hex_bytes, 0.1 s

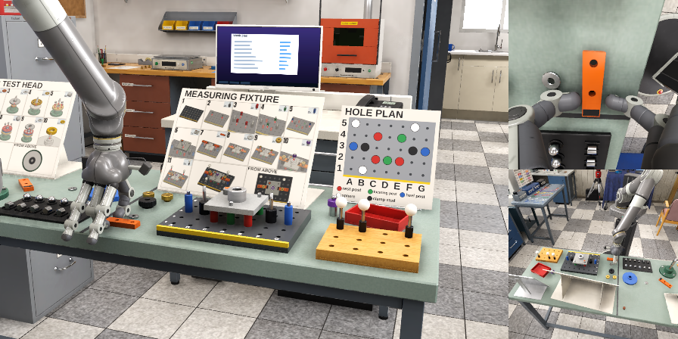R -322 458 1208, 0 100 -1, -30 -1 -95, 33, tips 0 -29 157, 30 125 157, 0 27 160, -30 125 157. Base. Camera 440, 0 26 97, 100 -1 0

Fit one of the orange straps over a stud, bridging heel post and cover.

800800800800800800D86800800800800800800800800800800800800800800800
